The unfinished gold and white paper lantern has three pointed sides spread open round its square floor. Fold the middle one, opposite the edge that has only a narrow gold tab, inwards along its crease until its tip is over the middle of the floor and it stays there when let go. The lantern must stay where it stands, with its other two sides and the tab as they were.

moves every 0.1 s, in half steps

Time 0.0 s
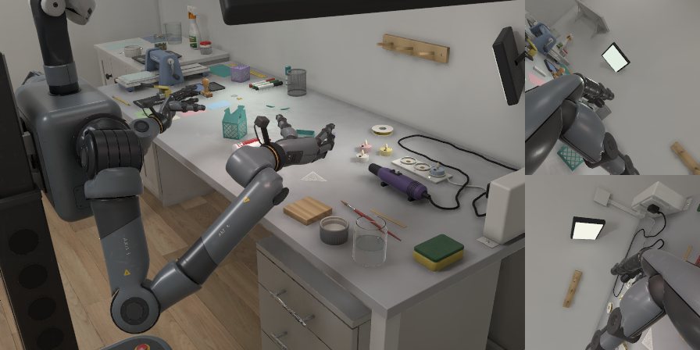C526 R521610550512484598596528493096t517487622i529606624m506607625r482607621e434667465 L446628664596491527528517406096t517513622i529394624m506393625r482393621e330613652

hold
Lt507496501i500497499m500499500
Lt537474501i501488494m500491498r500496499
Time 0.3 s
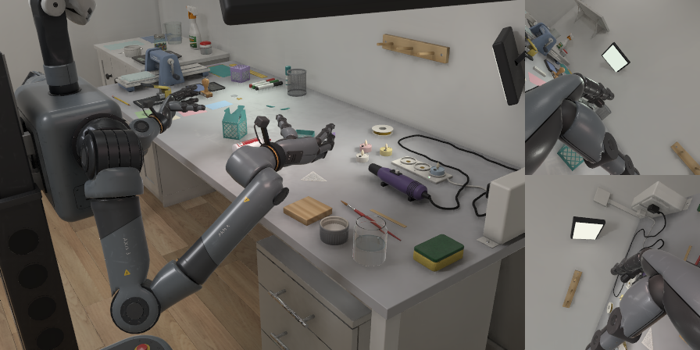C526 R521610550512484598596528493096t517487622i529606624m506607625r482607621e434667465 L446628664596491527528517406096t518512622i529393623m506393625r482393621e330613652

Lt558444488i503473483m500475493r499487495
Lt550419467i504469477m500467487r497473485
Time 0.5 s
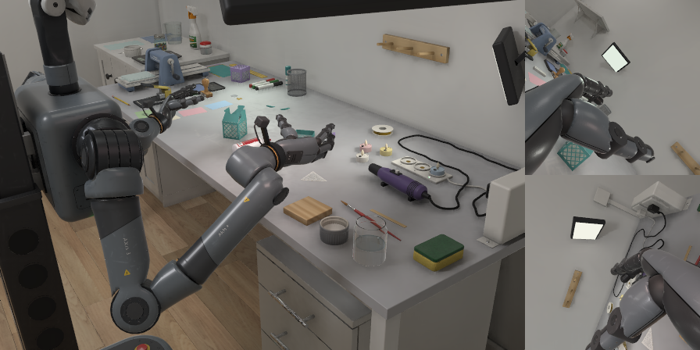C526 R521610550512484598596528493096t517487622i529606624m506607625r482607621e434667465 L446628664596491527528517406090t555489623i530383618m506382623r481388619e330613652

Lt510413454i503477481m500471484r497470480
Lt482436463m500479484
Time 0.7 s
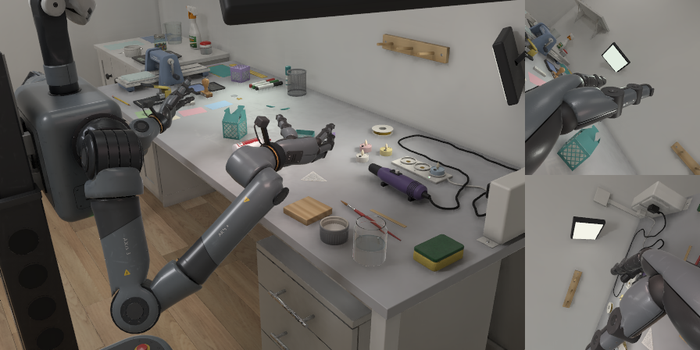C526 R521610550512484598596528493096t517487622i529606624m506607625r482607621e434667465 L446628664596491527528517406051t583430593i532365605m506359612r479367607e330613652

Lt481471483i501494494m500491491
Lt490492497i500496496m500499499
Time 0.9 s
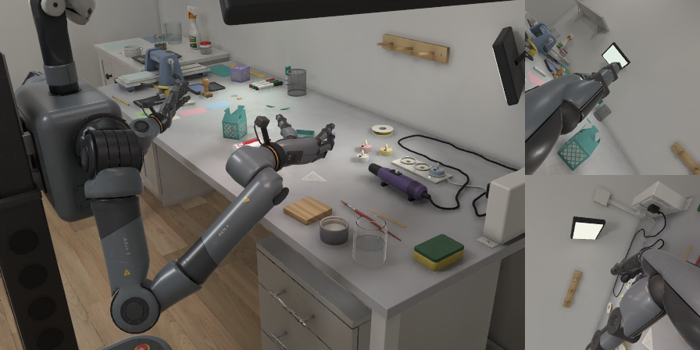C526 R521610550512484598596528493096t517487622i529606624m506607625r482607621e434667465 L446628664596491527528517406028t565401576i533362603m506350604r478358600e330613652

Lt495504507i499505504m500531519r501512510
Lt490511514i498513511m500584513r506559521
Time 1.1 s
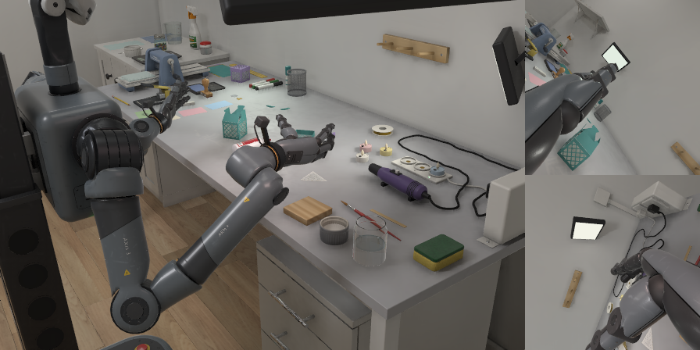C526 R521610550512484598596528493096t517487622i529606624m506607625r482607621e434667465 L446628664596491527528517406025t563401578i533362602m506358611r479361602e330613652

Lt482517516i497526518m500603471r509597493
Lt478517511i498520513m500572442r507585450
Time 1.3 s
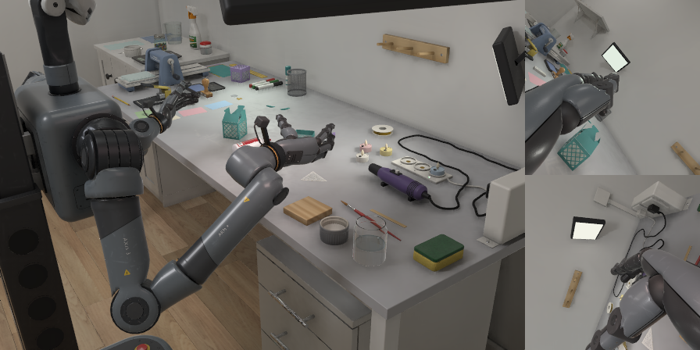C526 R521610550512484598596528493096t517487622i529606624m506607625r482607621e434667465 L446628664596491527528517406000t553410589i531375613m506435615r484420619e330613652

Lt483513508i499513507m500525451r503542440
Lt490506501i499507503
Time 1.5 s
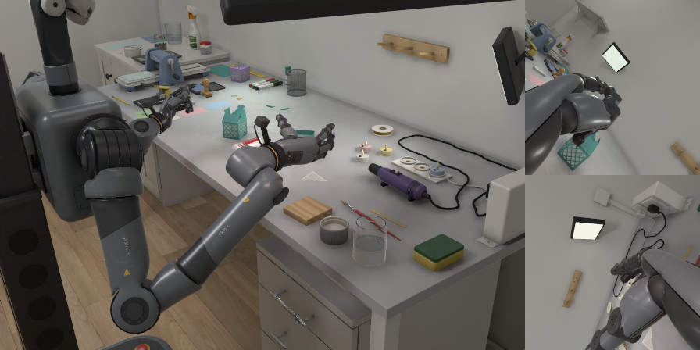C526 R521610550512484598596528493096t517487622i529606624m506607625r482607621e434667465 L446628664596491527528517406000t540420594i530386619m506460571r487463570e330613652

Lt496503501m500500494
Lt498501499i500502501m500500497
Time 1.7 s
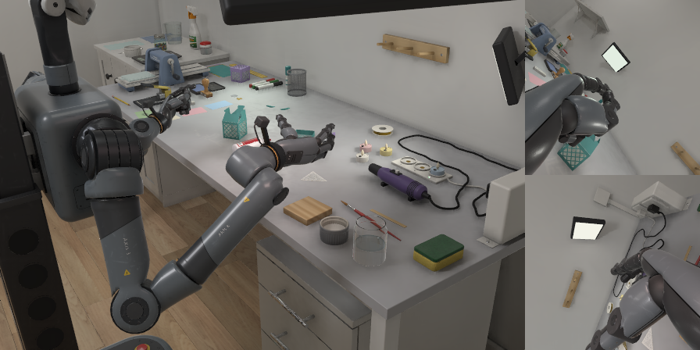C526 R521610550512484598596528493096t517487622i529606624m506607625r482607621e434667465 L446628664596491527528517406000t536422594i530390621m506460566r487462560e330613652

hold
Rr501490501
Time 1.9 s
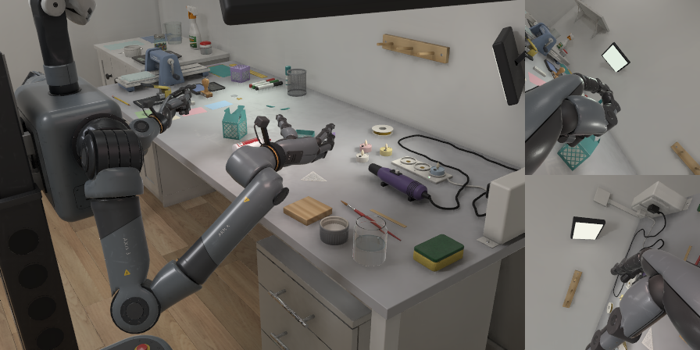C526 R521610550512484598596528493096t517487622i529606624m506607625r482607621e434667465 L446628664596491527528517406000t535423594i530390621m506460565r487463559e330613652

Rr504458495
Rr505437468
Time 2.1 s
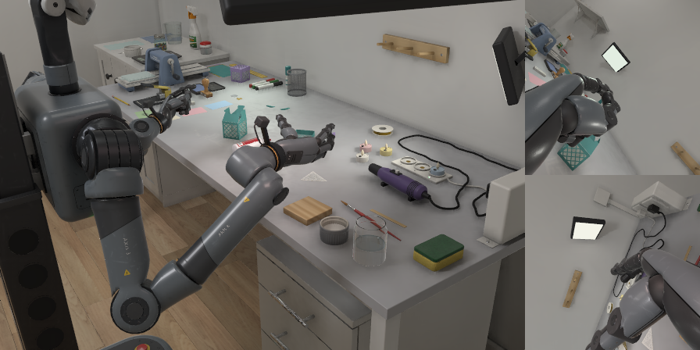C526 R521610550512484598596528493096t517487622i529606624m506607625r484590622e434667465 L446628664596491527528517406000t535423594i530390621m506460564r487463559e330613652

Rr503449449
Rr501478455
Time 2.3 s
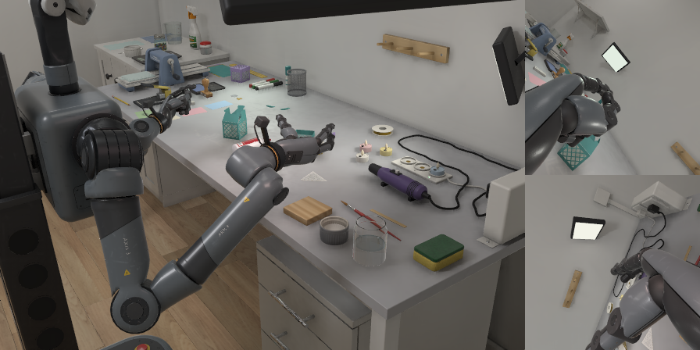C526 R521610550512484598596528493096t517487622i529606624m506607625r487543591e434667465 L446628664596491527528517406000t535423594i530390621m506460564r487463559e330613652

Rr500497477
Rr500500492
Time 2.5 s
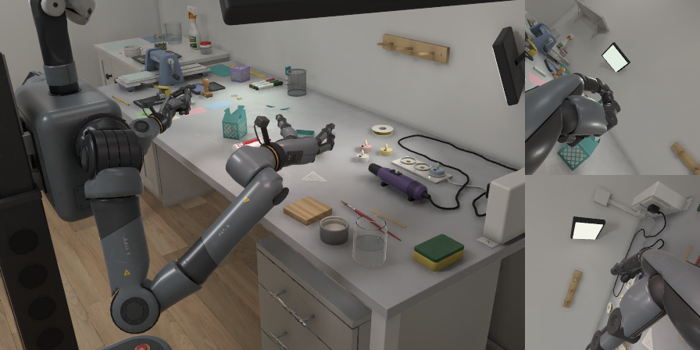C526 R521610550512484598596528493096t517487622i529606624m506607625r487540570e434667465 L446628664596491527528517406000t535423594i530390621m506460564r487463559e330613652

Rr500500497
R503500498498500501500 L504500502501502502500
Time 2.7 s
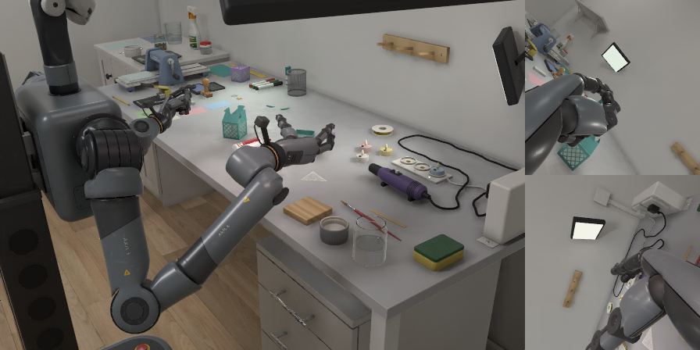C526 R521610550512484598596528493096t517487622i529606624m506607625r487540567e434667465 L446628664596491527528517406000t535423594i530390621m506460564r487463559e330613652

R508502491494502502500 L510500503505504506500
R519504482488506504500 L519500505510510513500
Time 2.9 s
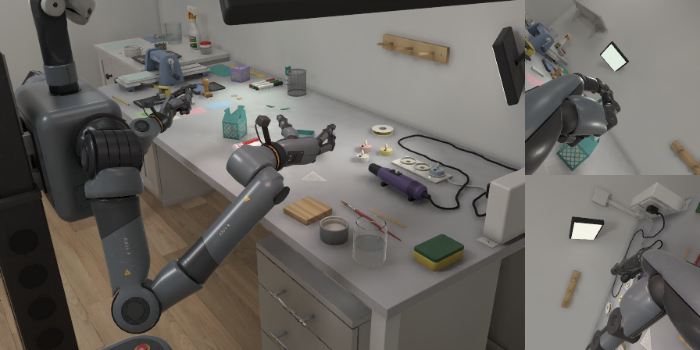C526 R522610549513486598595528491096t517487622i529606624m506607625r487540567e435667465 L447628664596492526527519406000t535423594i530390621m506460564r487463559e330612652

R530506473479508506500t500501500 L533502509517518518500
R536508468476510509500t500505501i500496501m500495500 L540502512519522521500
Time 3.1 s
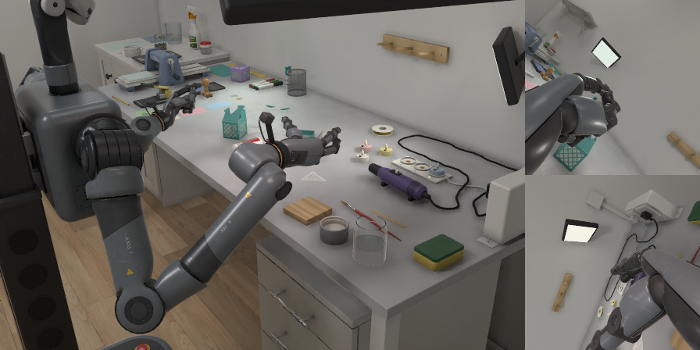C526 R525611547516493598595530487096t517487622i529606624m506607625r487540567e439665463 L451629665598497519519526405000t535423594i530390621m506460564r487463559e331609653

R541510468475512510500t500506502 L541502513519522523500
R538508467475510510500t500507502i500496501m500495500 L541502513520522525500
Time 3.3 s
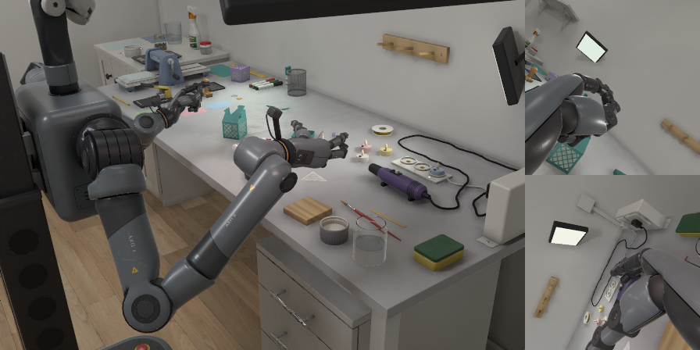C526 R530613543521503598593532479096t517491623i529602624m506603625r487540567e443663460 L455629666599505511509535407000t535423594i530390621m506460564r487463559e332605654

R536508468473510508500t500505501i500495500m500495500e542476482 L543502512520522525500
R538510467475512507500t500505501i500495501m500497500r500500499 L542502510522522524500
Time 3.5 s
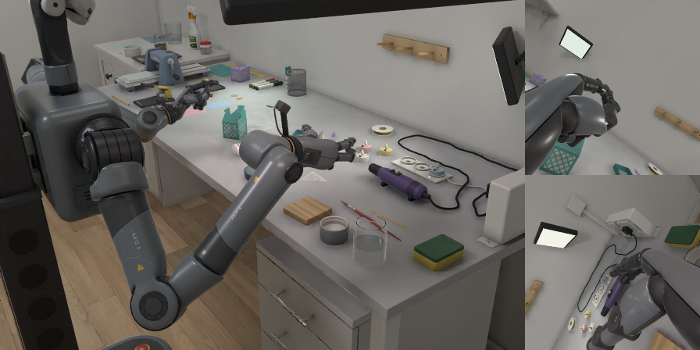C526 R533614540523511597591533475091t517494624i529601625m506601625r487540567e448660458 L459629667599511505500540408000t535423594i530390621m506460564r487463559e334603654

R539510469476512509500t500500499i500498500m500498500r500501500 L543504512520522522500
R539510469475510510500t500506501i500497501m500496501r500500499 L543504512519522523500
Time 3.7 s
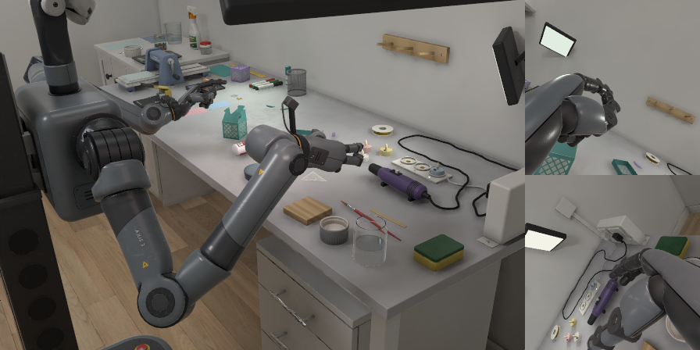C526 R539616536528523593588533466085t517497624i528598625m506599625r487540566e452657456 L465630668598521496486548414000t535423594i530390621m506460564r487463559e335602655

R538512470475510510500t500514501i500494501m500492500r500500497 L542502510520522525500
R538512470473510508500t500498500i500501500m500500499r500500501 L542502510520522525500
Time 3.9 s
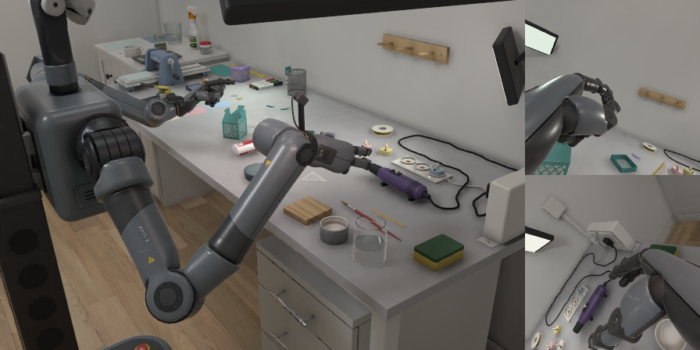C526 R542617533529530591586532461081t517499624i528596626m506597625r487540566e457653454 L469631668596528492477552417000t535423594i530390621m506460564r487463559e337601656

R538512470473510508500i500503499m500503500 L543504509520522525500
R538514470476512509500m500504500r500500502e534468491 L545506508520522522500
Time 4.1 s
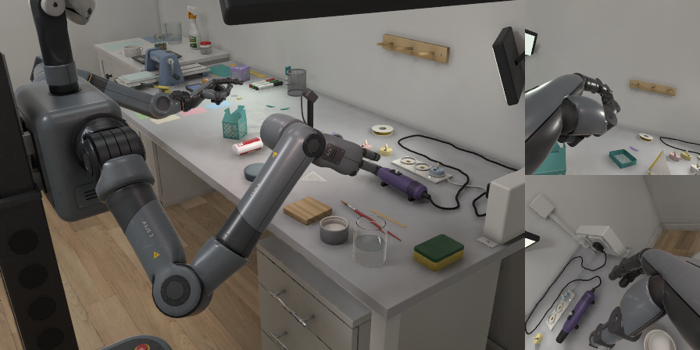C526 R547619529532543585583531453081t517499625i528597625m506597624r487540566e461648452 L474632669590540485463556426000t535423594i530390621m506460564r487463559e339602657

R538514470476512509500e533468494 L545504508520522522500
R534512475476510509500t500499499e531468493 L540504509517520522500e534498514
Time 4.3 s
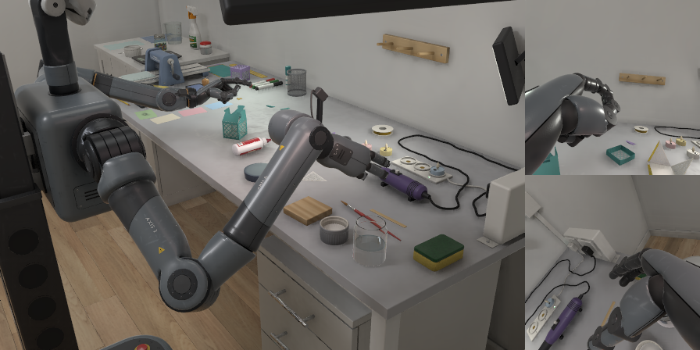C526 R552621525534551579580529447085t517496624i528598625m506598625r487540567e464645451 L479633670585549481452558434000t535423594i530390621m506460564r487463559e343604658

R528510480479508506500 L532504508515516519500e534472514
R523510481484506505500 L529504508514514517500
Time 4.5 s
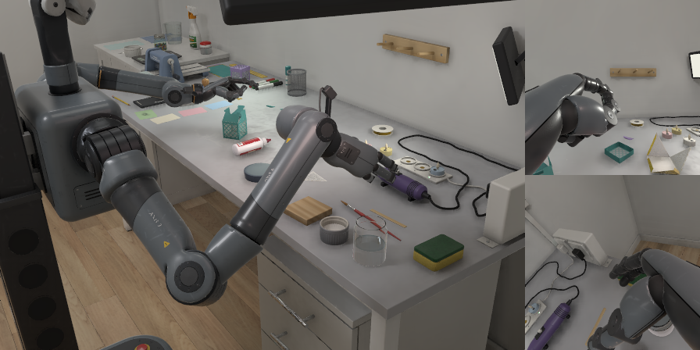C526 R555623523535558573577527442085t517496624i528598625m506598625r487540567e467642451 L483634670580556479444558441000t535423594i530390621m506460564r487463559e347602660

R522510483485506504500 L527502509512512516500
R523510484485506504500 L525500508511510514500
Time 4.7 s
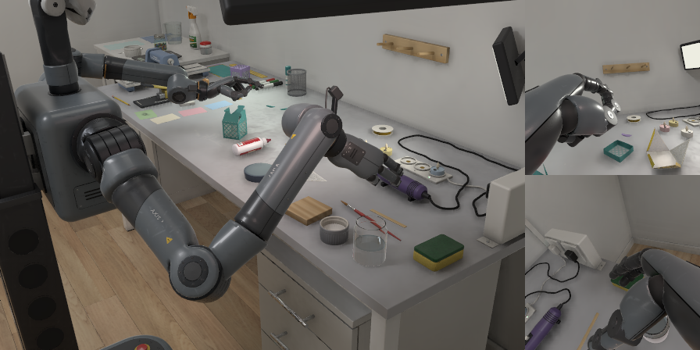C526 R557624521535562570576525440086t517496623i528598625m506598625r487540567e469639451 L486634671577560478439558446000t535423594i530390621m506460564r487463559e352595661

R522510485487506506500 L522502505511512514500
R520510484487506506500 L523502507513512513500
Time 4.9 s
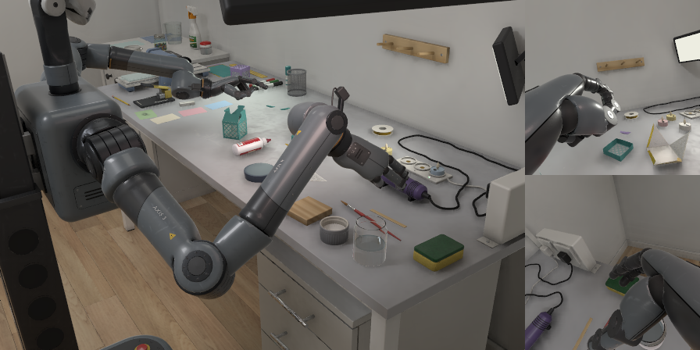C526 R560625519536567565574523436086t517496623i528598625m506598625r487540567e471637450 L489635672572566477433557452000t535423594i530390621m506460564r487463559e357588662

R525512483484508505500 L528504503514512514500
R526514482482508507500 L531506503514514517500
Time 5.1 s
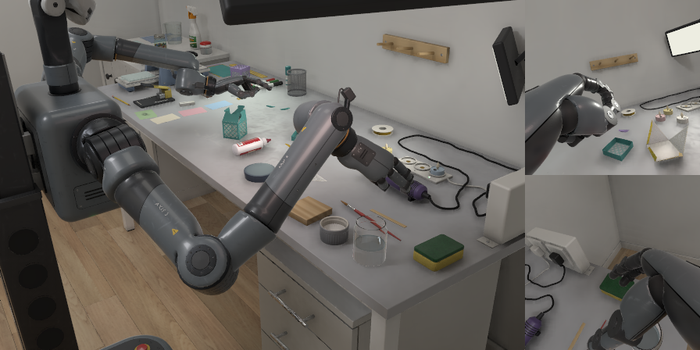C526 R563627517536572560571520433086t517496623i528598625m506598625r487540567e473634450 L491636672567570477428555458000t535423594i530390621m506460564r487463559e363582662

R528518480481508508500 L537506504516516520500
R534522478478510507500e524478511 L539510504520518522500
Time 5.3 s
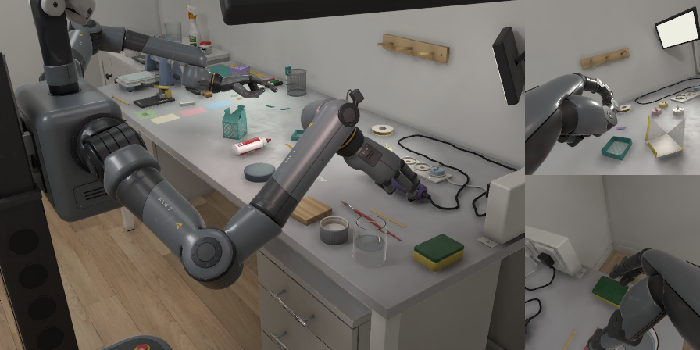C526 R566629515535577553569517429086t517496623i528598625m506598625r487540567e475631451 L495637672560576477421552466000t535423594i530390621m506460564r487463559e371575660

R537524478476510509500e527474514 L542510505522520524500e602436467
R537526478475510507500e527460509 L543512506522522524500e604446460
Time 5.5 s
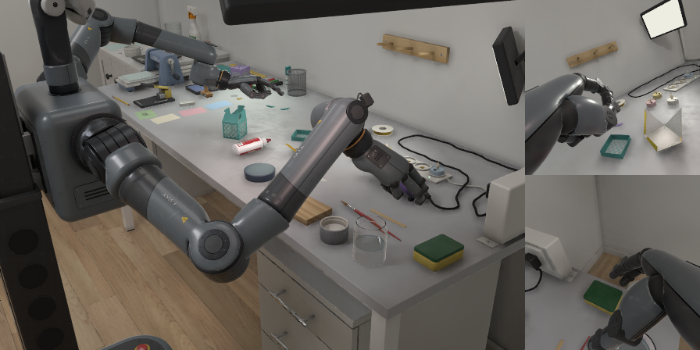C526 R569631513535581547566514426086t517496623i528598625m506598625r487540567e479629452 L498639673554581478417549474000t535423594i530390621m506460564r487463559e382568657

R535528477473510508500e528452506 L542514505522522524500
R534530478475510510500e529454510 L540518502522520524500
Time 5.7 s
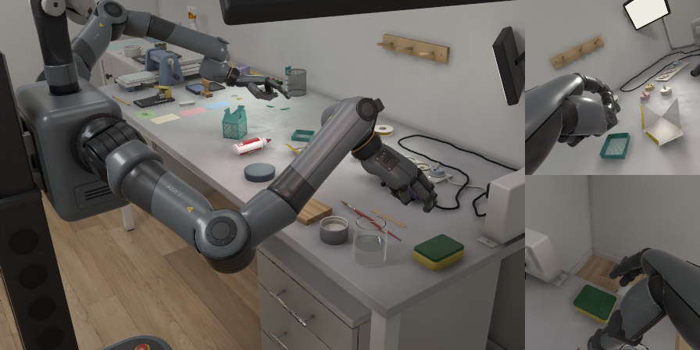C526 R574635509533588535562507422086t517496623i528598625m506598625r487540567e482623453 L504641673542589481409541488000t535423594i530390621m506460564r487463559e392565653

R533532481476512509500e528464519 L540520499522520524500
R532534485475512507500e527470524 L539524497522520524500
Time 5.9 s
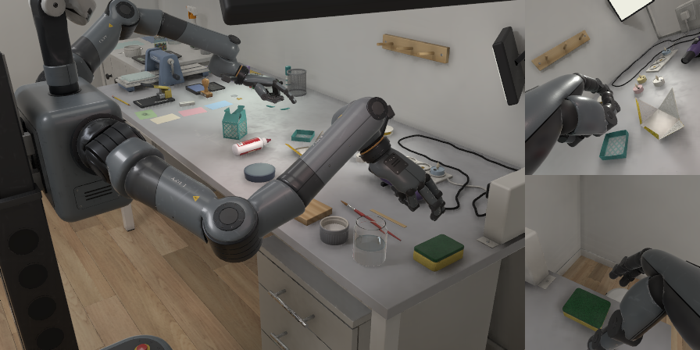C526 R578639507531592525558502419086t517496623i528598625m506598625r487540567e485619455 L508644674533593485406533499000t535423594i530390621m506460564r487463559e402564648

R530538486475510507500e528474529 L536530497522520524500e582516455
R528542490476510509500e527480534 L532534495520520522500e576524454
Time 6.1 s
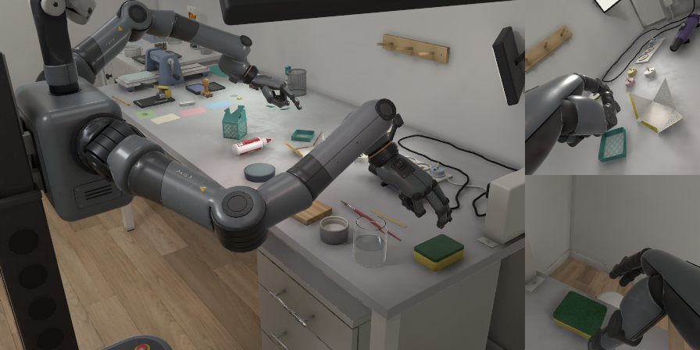C526 R580642505530594517556497417086t517496623i528598625m506598625r487540567e488616458 L511646673525596489404526506000t535423594i530390621m506460564r487463559e411566644

R523542494478510507500e527486537 L527532492519520521500
R517540499482508507500e521490532 L519530492517516518500
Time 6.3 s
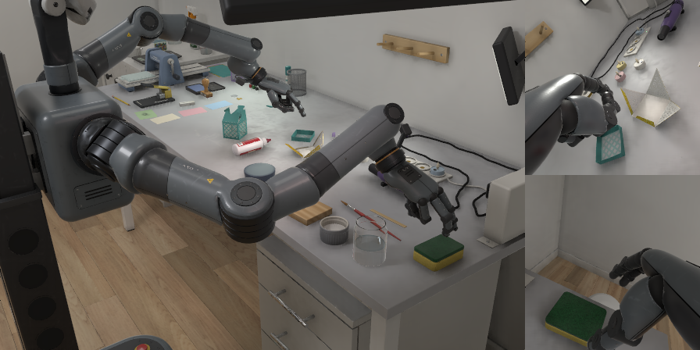C526 R583647504527596508553492415086t517496623i528598625m506598625r487540567e491615462 L514650673517598495403517516000t535423594i530390621m506460564r487463559e418569639

R510534500487506506500e514492524 L511528491512512511500
R506522501493502501500e507494512 L505518493
